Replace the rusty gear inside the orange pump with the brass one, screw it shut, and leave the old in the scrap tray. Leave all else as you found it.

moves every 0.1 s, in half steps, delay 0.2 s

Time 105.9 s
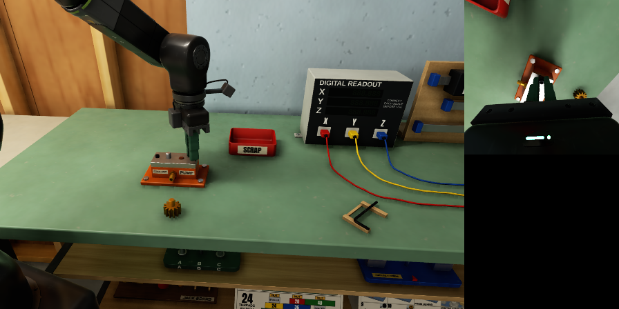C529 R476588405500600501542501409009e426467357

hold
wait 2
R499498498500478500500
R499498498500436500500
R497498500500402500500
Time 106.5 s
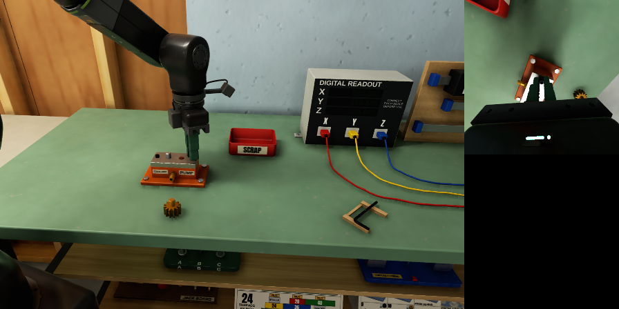C529 R476588405500600501544501410008e426467357

R497498500500392500500
R499498498500390500500
R499498498499390498500
R499498498499390498500
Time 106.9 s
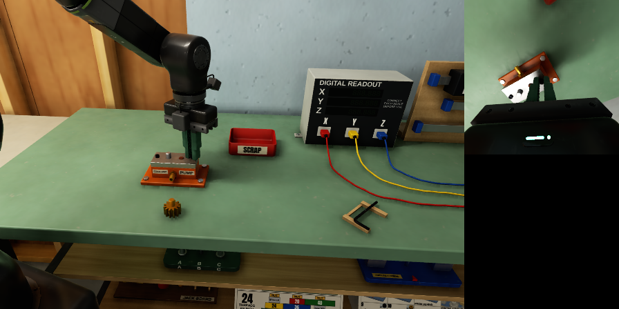C529 R476588405499600501592501461008e426467357

R499498498500390500500
R499498498500390500500
R499498498499390498500
R499498498500388497500
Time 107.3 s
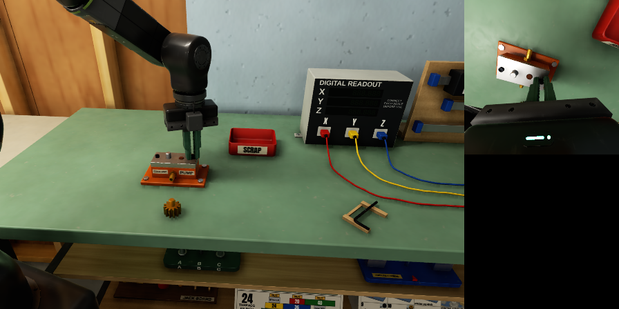C529 R476588405499600500591501542008e426467357

R499498498502388499500
R499498498500390500500
R499498498500390500500
R499498498500390500500
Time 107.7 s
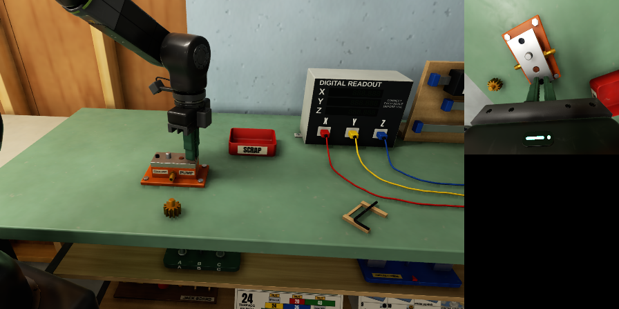C529 R476588405500600500528500596008e426467357

R499498498500412500500
R499498498502456499500
R499498498502488499500
hold
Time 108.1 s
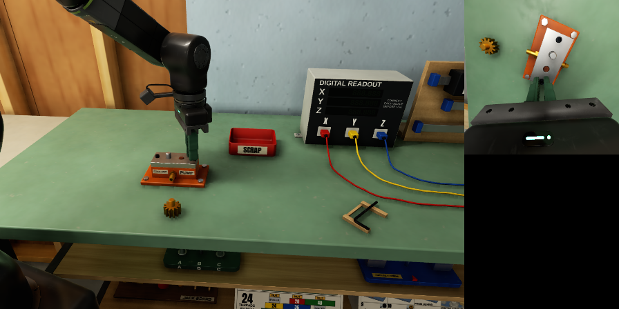C529 R476588405500600500460500591008e426468357

hold
R499496498
hold
hold
R499498498500500500507
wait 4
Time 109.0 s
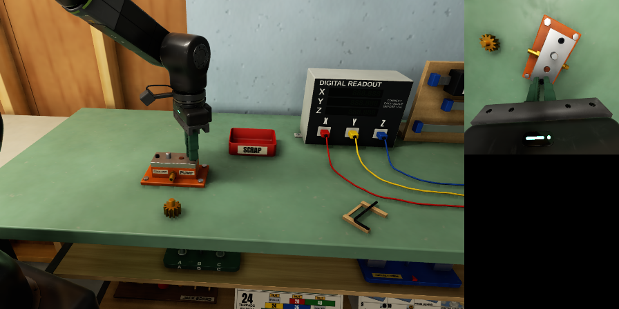C529 R476588405500600500458500591008e426467357

hold
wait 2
R499500498500526500500
R499500498500574500500
R499498498500608500500
